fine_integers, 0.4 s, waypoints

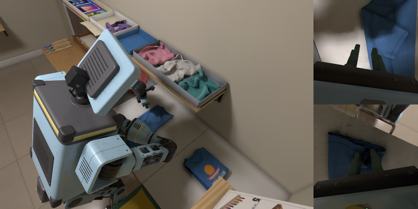R 240 -1 785, 0 0 -100, -57 82 0, 24. L 514 101 851, 25 0 -97, -33 -94 -9, 30. Base. Camera 1 -578 1831, 44 49 -75, 77 -64 3
24015,-82,78512,9458,-29915,0,2385,51393,10108,85115,-30231,5338,-3902,3008,0,0,0

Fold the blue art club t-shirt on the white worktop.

24017,-77,78512,9459,-29915,0,1585,51393,10107,85116,-30231,5339,-3902,3008,-5,16,0
